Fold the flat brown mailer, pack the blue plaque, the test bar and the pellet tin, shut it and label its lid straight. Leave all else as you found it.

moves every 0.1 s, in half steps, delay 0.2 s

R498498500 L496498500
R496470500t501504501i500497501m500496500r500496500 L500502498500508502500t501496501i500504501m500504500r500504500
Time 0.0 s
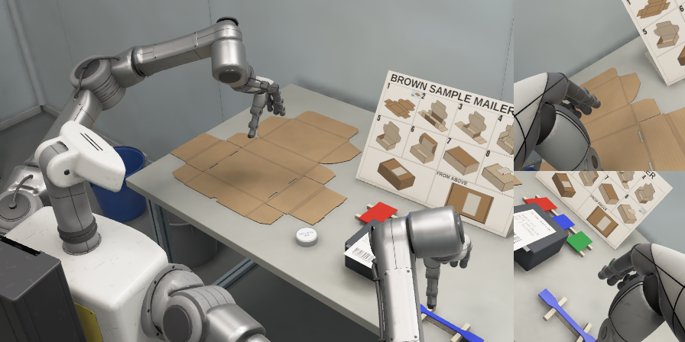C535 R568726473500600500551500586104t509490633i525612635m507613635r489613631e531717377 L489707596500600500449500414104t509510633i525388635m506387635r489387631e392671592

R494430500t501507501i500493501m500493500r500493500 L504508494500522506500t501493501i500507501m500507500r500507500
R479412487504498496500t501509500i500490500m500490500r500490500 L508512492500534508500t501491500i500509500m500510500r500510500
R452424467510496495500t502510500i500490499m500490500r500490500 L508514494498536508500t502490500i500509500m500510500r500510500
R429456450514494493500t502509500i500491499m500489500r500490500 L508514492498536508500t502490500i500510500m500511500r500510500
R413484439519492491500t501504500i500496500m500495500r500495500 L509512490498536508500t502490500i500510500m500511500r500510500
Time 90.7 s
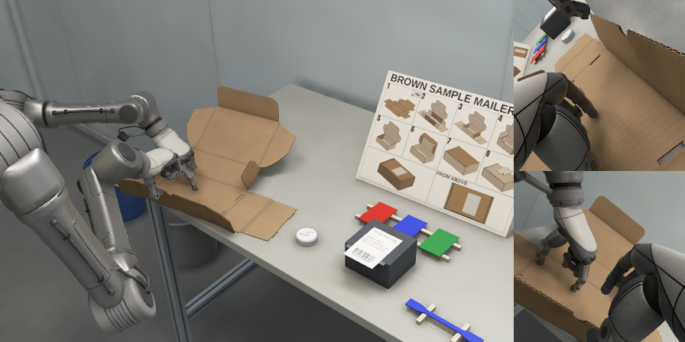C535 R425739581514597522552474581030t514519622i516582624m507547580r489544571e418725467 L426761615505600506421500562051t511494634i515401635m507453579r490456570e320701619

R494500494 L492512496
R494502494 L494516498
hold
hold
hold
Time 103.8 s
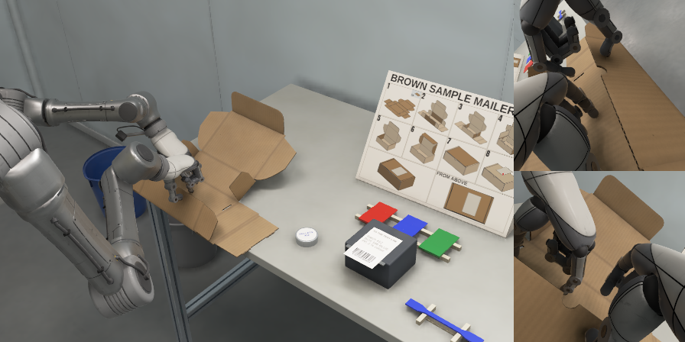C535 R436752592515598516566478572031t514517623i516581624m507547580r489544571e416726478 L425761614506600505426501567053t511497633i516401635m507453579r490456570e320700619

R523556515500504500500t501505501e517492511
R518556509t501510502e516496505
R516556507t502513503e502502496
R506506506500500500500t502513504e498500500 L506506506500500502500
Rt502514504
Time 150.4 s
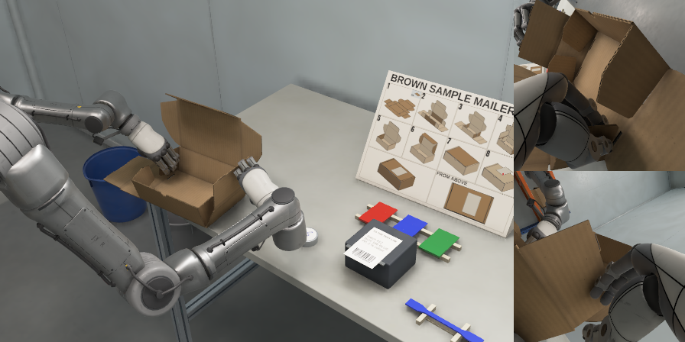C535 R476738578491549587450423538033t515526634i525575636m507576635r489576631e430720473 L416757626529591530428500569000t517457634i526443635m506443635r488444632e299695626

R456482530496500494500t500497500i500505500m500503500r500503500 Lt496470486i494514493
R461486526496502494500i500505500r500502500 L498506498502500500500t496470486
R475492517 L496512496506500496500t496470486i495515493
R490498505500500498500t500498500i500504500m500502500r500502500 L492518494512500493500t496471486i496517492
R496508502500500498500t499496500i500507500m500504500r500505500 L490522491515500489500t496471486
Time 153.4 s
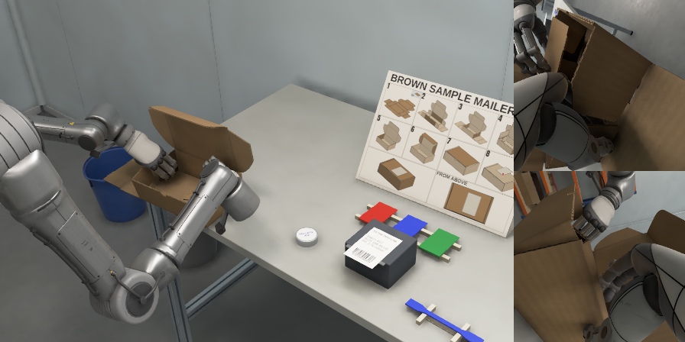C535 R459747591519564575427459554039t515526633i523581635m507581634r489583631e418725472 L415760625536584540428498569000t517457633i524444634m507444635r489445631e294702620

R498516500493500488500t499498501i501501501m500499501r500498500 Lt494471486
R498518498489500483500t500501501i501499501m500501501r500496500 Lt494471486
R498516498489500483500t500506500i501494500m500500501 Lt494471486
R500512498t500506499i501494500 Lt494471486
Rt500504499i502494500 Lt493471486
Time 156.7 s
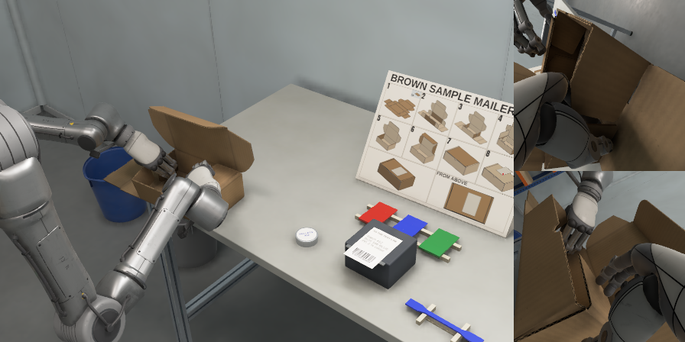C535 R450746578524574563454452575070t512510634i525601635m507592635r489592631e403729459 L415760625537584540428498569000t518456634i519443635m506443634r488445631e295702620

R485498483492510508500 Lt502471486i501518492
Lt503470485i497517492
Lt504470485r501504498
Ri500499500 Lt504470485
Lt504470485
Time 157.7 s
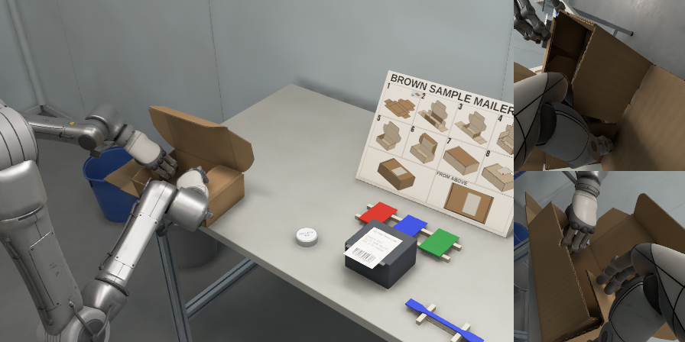C535 R446746572524581553468455583074t511507634i524601635m507595635r489596631e397729454 L415760625537584540428499569000t517456634i522443635m506444634r489445631e295702620

R476502495506540500500t500507500i500497501m500497500r500498500e399502513 Lt504470485
R478504501510540501500t501514500i500493501m500495500e399498521 Lt503470485
R480504505514538501500t501521498i500488500m500493499r500495500e398494527 Lt504470485
R481504511522532501500t502526495i500483499m500491499r500494500e406488529 Lt504470485
R485504511524520501500t500511498i500492500m500495500e441490515 Lt504470485
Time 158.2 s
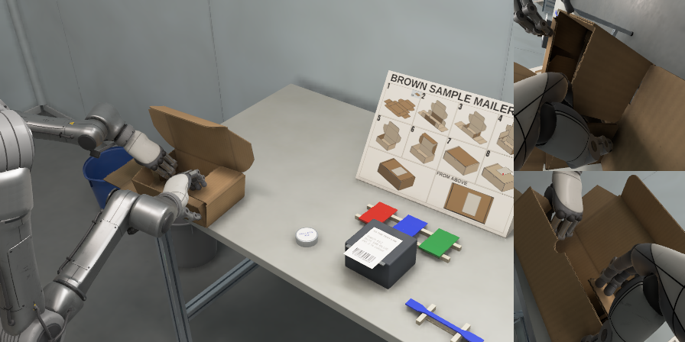C535 R441746570540579547498450586059t513517634i524594636m507591635r489594631e376730455 L415760625537584540428499569000t517456634i522443635m506444634r489445631e295702620

R495504510518498501500t498486502i501499500m500500501r500496500e525502475 Lt503470485
R506504508512476501500t496480503i501501500m500500501r500496500e605508440 Lt503470485
R512502507506466500500e648502430 Lt503470485
R510504505498468500500t500499500r500499500 Lt503470485r500503499
R504506504484480495500t501509499i500498500r500497500 Lt504470485
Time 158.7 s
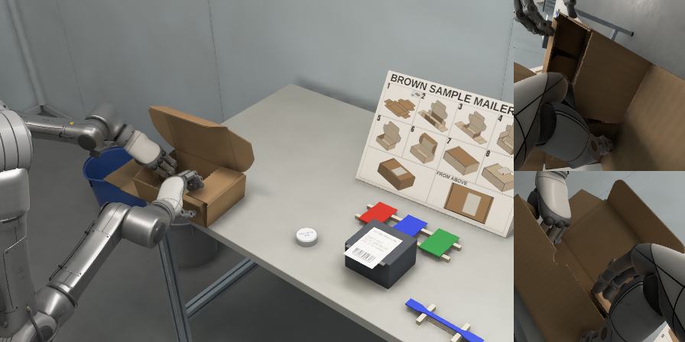C535 R439747574537572559498437578054t513514634i525584635m507585635r489586631e380729450 L415760625537584540428499569000t518456634i522443635m506444634r489445631e295701620

R500508506475492489500t501513499i500496500m500499500r500494500 Lt504470485
R496508508471500484500t501509499 Lt504470485r500504498
R496508506471506482500t500506499i500495499m500498499r500496500e480508537 Lt503470485
R498508504471508482500t500504499i500495499m500497499r500497500e482508535 Lt503470485
R500508502471510480500t499503500e488506535 Lt503470485r500503499
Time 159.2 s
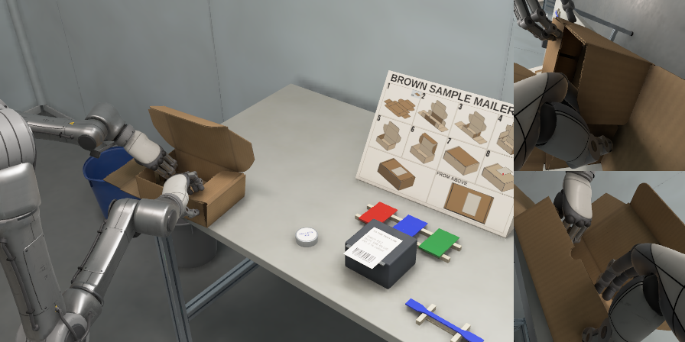C535 R440749575540579546487455588042t514524634i525581635m507584635r489580631e388730452 L415760625537584540428499569000t518456634i522443635m506444634r489445631e295702620

R500506504471512480500t499502500r500498500e488504535 Lt503470485
R500508504473514481500t498502500i500497500m500499500r500498500e492504536 Lt503470485
R500510504473516481500t500504499m500498500e496504536 Lt503470485r500504498
R502510502475516483500t500504499e500502532 Lt503470485
Rt500502500 Lt503470485
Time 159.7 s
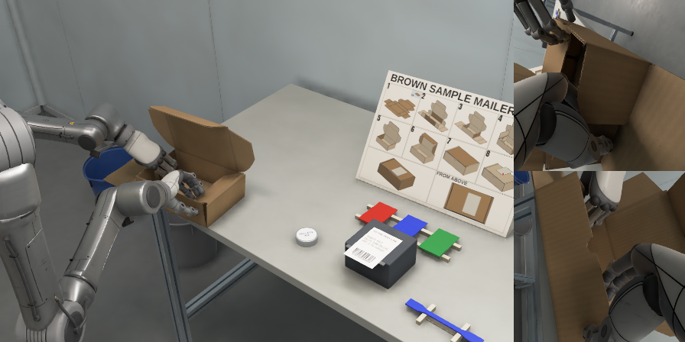C535 R440750575556579524491477597037t515527633i525579635m507581634r489576631e385730459 L415760625537584540428499569000t518456634i521443635m506444634r488445631e295702620

Rt499501500 Lt503470485
Rt499500500 Lt503470485
Rt499500500 Lt503470485
Rt499500500 Lt503470485
Rt499500500 Lt503470485
Rt499500500 Lt503470485
Rt499500500 Lt503470485
Rt499500500 Lt503470485
Rt499500500 Lt503470485
Rt499500500 Lt503470485
Rt499501500 Lt503470485
Rt499501500 Lt503470485
Rt499500500 Lt503470485
R506506496498504500500t499500500 Lt503470485
R508504494506512504500t499500500e494502500 Lt503470485
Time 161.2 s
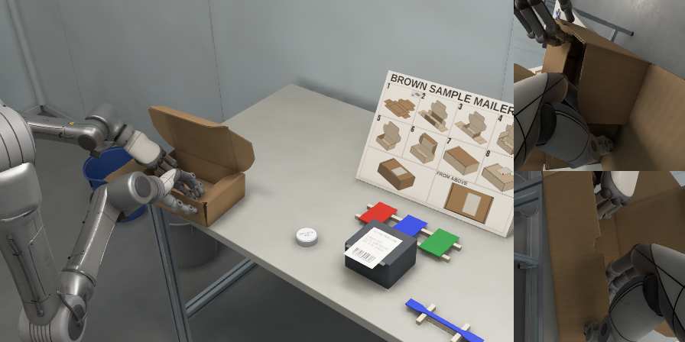C535 R440751575561577515495485599033t515530633i525579635m506579634r489576631e385731463 L415760625537584540428499569000t518456634i521443635m506444634r488445631e295702620

R508502494514520509500t499494501i500498500m500498501r500502500e490500495 Lt503470485
R508498492517524513500e488500495 Lt503470485
R509496490517524513500t499493500i499498500m500501500r500504500e486500497 Lt503470485
R507496488513526517500t499494500i499501500m500504500r500505500e492500500 Lt503470485
R507496486509522519500t500498500i499499500m500502500r500502500e508500498 Lt503470485
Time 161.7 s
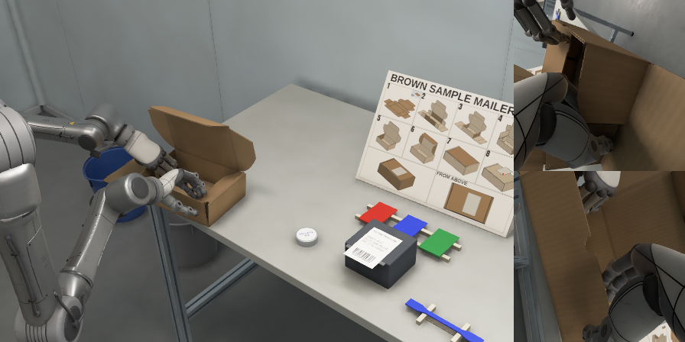C535 R440750574558580515509476597038t514525634i526580635m507579635r489578631e383731463 L415760625537584540428499569000t518456634i521442635m506444634r488445631e295702620

R511498489505502518500t499496500i499502500m500504500r500504500e567496476 Lt503470485
R513500489499480518500t500498500m500502500r500502500e615490454 Lt503470485
R517502487497468518500t499495500i500506500m500505500r500505500e631480451 Lt503470485
R519502489495464518500t500498500i500502500m499502501r500502500e625472457 Lt503470485
R520502493493464518500t499496500i501504500m499505501r500504500 Lt503470485
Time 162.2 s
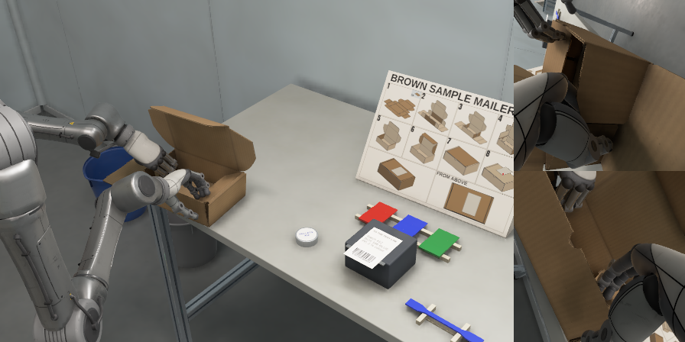C535 R442749572546587518514473595049t513519634i524583635m507585635r489583631e394730458 L415760625537584540428499569000t518456634i521442635m506444634r488445631e295702620

R520502497493464516500i500501500m499502501r500502500 Lt503470485
R522504499493462516500t499495500i500505500m500505501r500505500 Lt503470485
R522504503493462514500t500498500i500502500m500502501r500502500 Lt503470485
R522504507495462512500t499496500i500504500m500504501r500504500 Lt503470485
R519504511498460508500t500498500i500501500m500501500r500501500 Lt503470485
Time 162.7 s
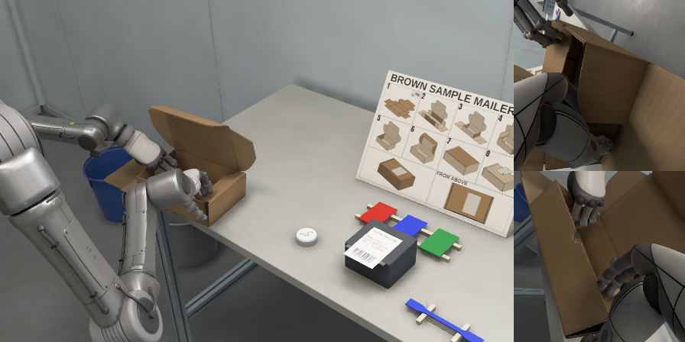C535 R445749571528593526486477596061t512513634i525589636m506592635r489589632e425720449 L415760625537584540428499569000t518456634i521442635m506444634r488445631e295702620

R521502517500460506500t500499500m500499500r500501500 Lt503470485
R523502521502462502500t500501500m500501500r500498500 Lt503470485
R525502525508464496500t500506500i500497500m500499500r500496500 Lt503470485
R524500529513466491500t500508500i500496500m500498500 Lt503470485
R524500531517468487500t500507500i500496500 Lt503470485
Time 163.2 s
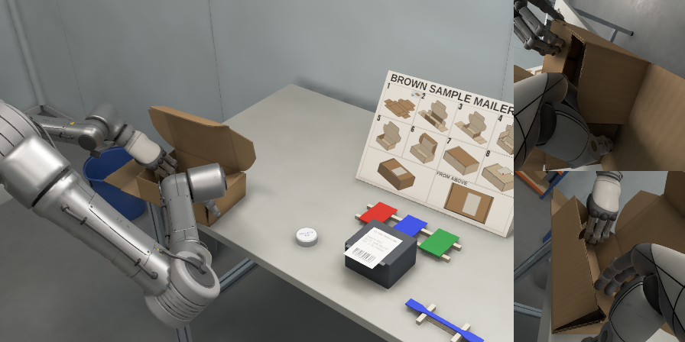C535 R450750575515593533455477586064t512512634i525591635m506594636r489590632e452702451 L415760625537584540428499569000t518456634i521443635m506444634r488445631e295702620

R526500533517470485500t500506500i500495500m500497500r500497500 Lt503470485
R526500533523476483500t500505500i500495500m500496500r500496500 Lt503470485
R524502533527482481500t500504499i499494499r500496500 Lt503470485
R518504529527486481500t499495500i500498500m500495500r500501500 Lt503470485
R519504527525490483500t499494500i500499500r500502500e520472529 Lt503470485
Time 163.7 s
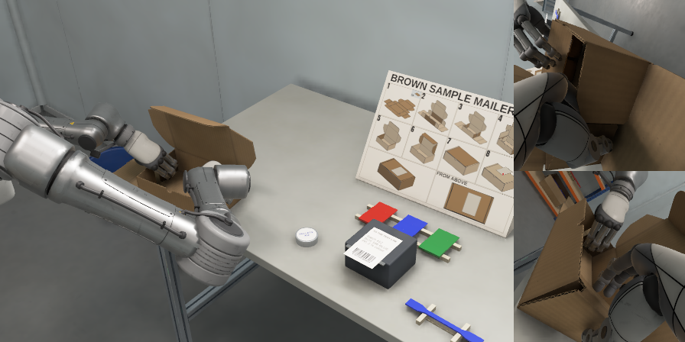C535 R456750584516584551432472568049t514522634i525586635m506589636r489584632e466687459 L415760625537584540428499569000t518456634i521443635m506444634r488445631e295702620

R517502521521492487500e511486523 Lt503470485
Re503498512 Lt503470485
R502498504i499497500 Lt503470485
R500498502500500500500 Lt503470485
Lt503470485
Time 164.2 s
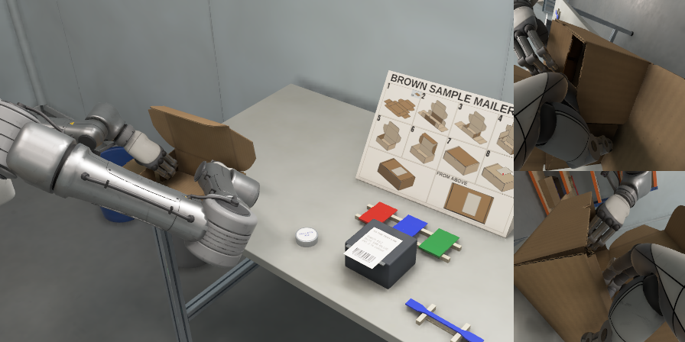C535 R460750589520573566424469557053t513517634i525586635m506585636r489586632e470682464 L415760625537584540428499569000t518456634i521443635m506444634r488445631e294702620

R500500500i500497500 Lt503470485
Lt503470485
Lt503470485
Re494510500 Lt503470485
R498500502e475538489 Lt503470485
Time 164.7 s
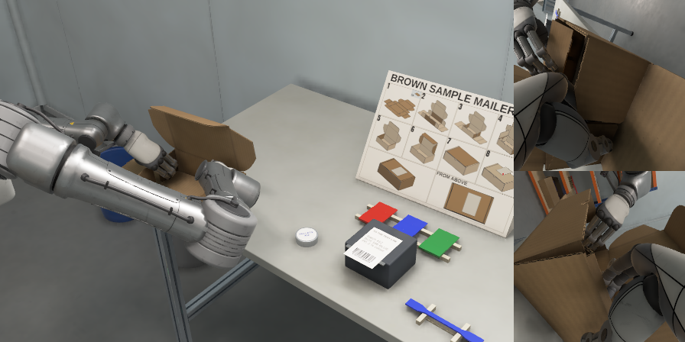C535 R460750590520572566424469557052t513517634i525586635m506585636r489586632e470683464 L415760625537584540428499569000t518456634i521443635m506444634r488445631e294702620

Ri500496500e453566481 Lt503470485
Re439580481 Lt503470485
Re433582486 Lt503470485
Re426580496 Lt503470485
Re422578504 Lt503470485
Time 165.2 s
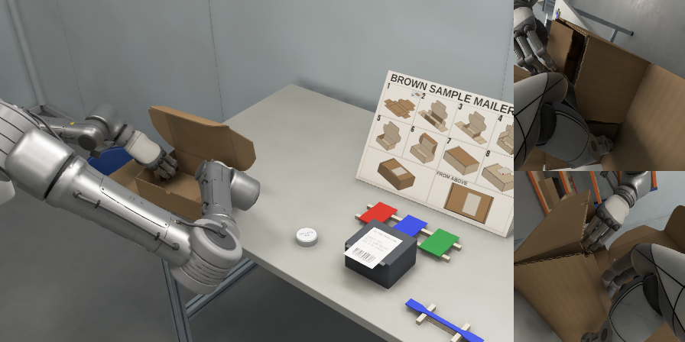C535 R460750590520573566424469557052t513517634i525585636m506585636r489586632e462693461 L415760625537584540428499569000t518456634i521443635m506444634r488445631e294702620

Ri500498500e417574514 Lt503470485
Re413570523 Lt503470485
Re410564533 Lt503470485
Re410558543 Lt503470485
R500502500e436538535 Lt503470485
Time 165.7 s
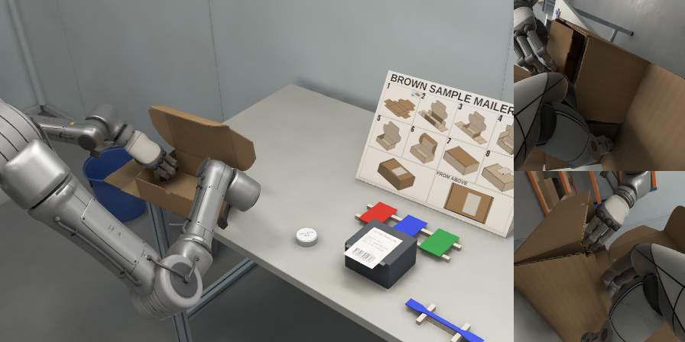C535 R460750590520572566424469557052t513517634i525585636m506585636r489586632e437716464 L415760625537584540428499569000t518456634i521443635m506444634r488445631e295702620

Re471514518 Lt503470485
R502500500 Lt503470485
Lt503470485
Lt503470485
Rt500502500i500499500m500498500r500498500 Lt503470485
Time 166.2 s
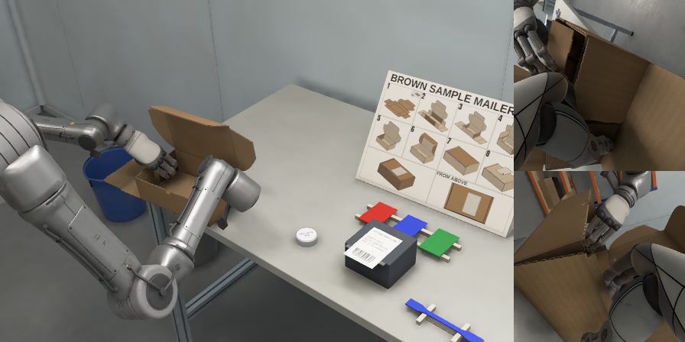C535 R460750589520573566424469557052t513517634i525585636m506585636r489586632e429721468 L415760625537584540428499569000t518456634i521443635m506444634r488445631e295702620

R500502504500500498500t500504500i500497500r500495500 Lt503470485
R500502506502498496500t500508499i500495499m500498499r500494500 Lt503470485
R500502506502498496500t500506499 Lt503470485
R502502506500498496500t500505500i500495500m500498500r500497500 Lt503470485
R502504506500500494500t500504500m500498500 Lt503470485
R500504506500500492500t500504500i500495500m500498500r500498500 Lt503470485
